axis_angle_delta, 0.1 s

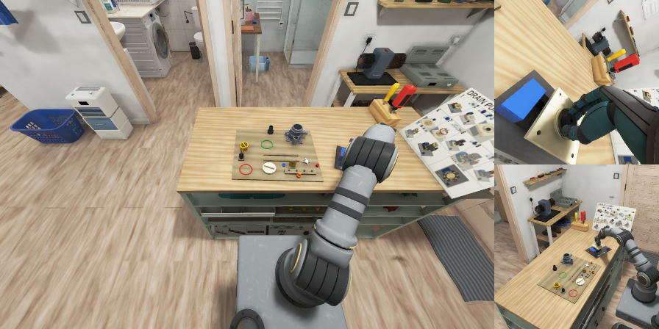R 537 -380 79, -9 -15 -98, 85 -52 0, 18, tips 14 23 104, 20 53 106, 5 53 106. Base. Head 0 53. Camera 14 158 678, 60 0 -80, 0 -100 0

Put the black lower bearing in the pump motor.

position: 0.0 0.0 -0.2; rotation: 0.70 -0.71 -0.02 0.3; gripper: 0.3; thumb: 0.1 0.6 -0.1; index: 0.0 -0.3 0.0; middle: 0.0 -0.2 -0.1
head: 0.1 0.0
